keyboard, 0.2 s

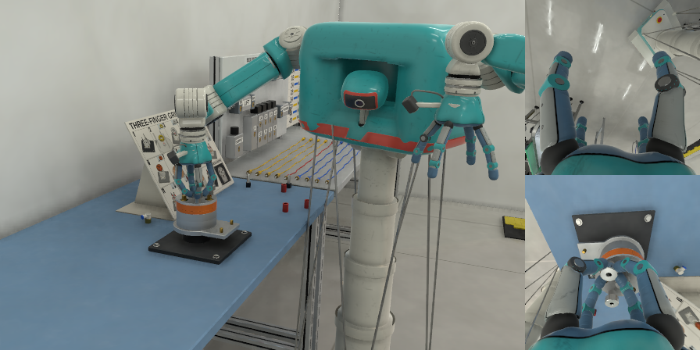R -148 391 1255, 4 100 2, -36 -1 93, 18, tips 0 -18 122, 12 0 121, 0 13 122, -21 0 124. L 347 231 950, 0 100 0, -71 0 71, 126, tips 0 73 123, 73 0 123, 0 -73 123, -73 0 123. Base. Camera 536, 1 26 96, 100 -3 0

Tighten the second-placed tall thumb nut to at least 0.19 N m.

R> d1 w1 k1 q12 z4 thumb 0 -3 0 index 3 0 1 middle 0 3 1 ring -3 0 0
